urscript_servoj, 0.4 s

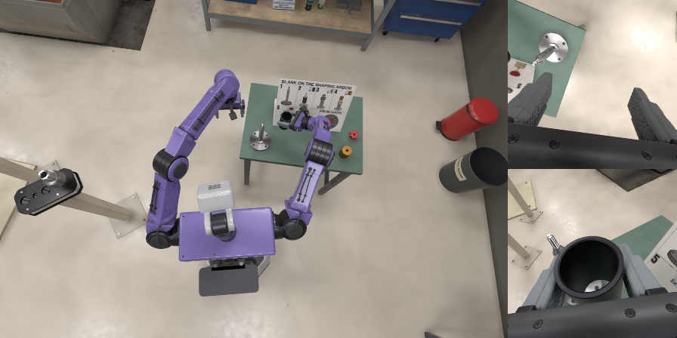R joints 128 19 -15 84 99 -77 69, 627 -295 255, 48 75 -46, 84 -54 0, 63. L joints 140 -12 40 47 21 -115 76, 538 -28 476, 0 0 -100, 0 100 0, 94. Torso joints 780. Base. Camera -17 -59 1448, 30 -5 -95, -7 -100 3
servoj([2.2341, 0.3255, -0.2656, 1.4577, 1.7282, -1.3399, 1.1985]) # right
rq_move(84) # right
servoj([2.4389, -0.2119, 0.7000, 0.8233, 0.3689, -2.0112, 1.3190]) # left
rq_move(0) # left
set_torso([0.780])
set_base([0.000, 0.000, 0.0000])

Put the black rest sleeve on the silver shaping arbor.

servoj([2.3843, 0.1635, -0.1824, 1.5424, 1.6960, -1.3388, 1.3062]) # right
rq_move(111) # right
servoj([2.4439, -0.2093, 0.7008, 0.8309, 0.3670, -2.0061, 1.3175]) # left
